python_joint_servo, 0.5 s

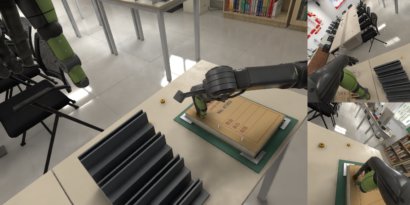R joints 45 54 -46 114 -149 102 -98, 484 -337 47, 0 -1 -100, 72 -70 1, 5, tips 13 30 124, 16 56 125, 6 45 63, -10 42 56, -22 41 51. L joints 113 7 -53 67 61 -115 50, 515 29 450, 0 0 -100, -100 0 0, 96, tips 15 12 123, 21 -106 124, 4 -106 125, -13 -107 122, -28 -104 102. Torso joints 332. Camera 270 132 567, 49 -57 -66, -83 -53 -16
right.servo_j([0.791, 0.951, -0.806, 1.987, -2.600, 1.779, -1.704])
right.gripper.move(0.005)
right.move_thumb(0.013, 0.030, 0.124)
right.move_index(0.016, 0.056, 0.125)
right.move_middle(0.006, 0.045, 0.063)
right.move_ring(-0.010, 0.042, 0.056)
right.move_little(-0.022, 0.041, 0.051)
left.servo_j([1.967, 0.117, -0.929, 1.178, 1.065, -2.006, 0.865])
left.gripper.move(0.096)
left.move_thumb(0.015, 0.012, 0.123)
left.move_index(0.021, -0.106, 0.124)
left.move_middle(0.004, -0.106, 0.125)
left.move_ring(-0.013, -0.107, 0.122)
left.move_little(-0.028, -0.104, 0.102)
torso.move(0.332)

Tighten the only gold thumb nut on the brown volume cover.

right.servo_j([0.791, 0.948, -0.806, 1.986, -2.601, 1.776, -1.700])
right.gripper.move(0.008)
right.move_thumb(0.014, 0.029, 0.124)
right.move_index(0.015, 0.058, 0.125)
right.move_ring(-0.011, 0.043, 0.056)
right.move_little(-0.021, 0.041, 0.051)
left.servo_j([1.968, 0.116, -0.928, 1.180, 1.066, -2.008, 0.867])
